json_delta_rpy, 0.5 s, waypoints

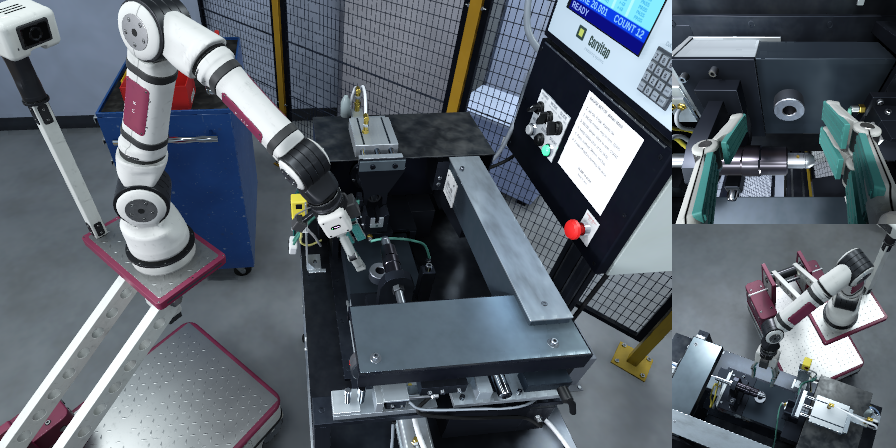R 461 -476 190, 30 -29 -91, 71 71 0, 70. Camera -72 -835 865, 58 45 -68, 63 -78 2

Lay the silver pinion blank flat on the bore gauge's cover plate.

{"arm": {"position": {"x": 5.0, "y": -5.0, "z": -13.5}, "rotation": {"roll": -0.3, "pitch": -0.1, "yaw": 0.0}}}
